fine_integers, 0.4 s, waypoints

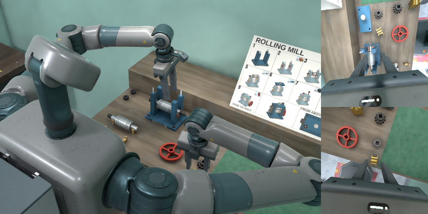R 449 -176 79, 17 3 -98, 16 -99 0, 51. L 655 68 179, 10 -10 -99, -99 -11 -9, 53. Base. Camera -285 -491 1008, 65 42 -64, 55 -84 1
44876,-17599,7877,-31050,-2509,-2716,5052,65471,6756,17935,23239,-20966,2271,5251,0,0,0

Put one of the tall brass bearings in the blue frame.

44879,-17597,7901,-31052,-2508,-2720,5052,62545,-1269,13530,24658,-17507,2785,5251,1,-3,-3
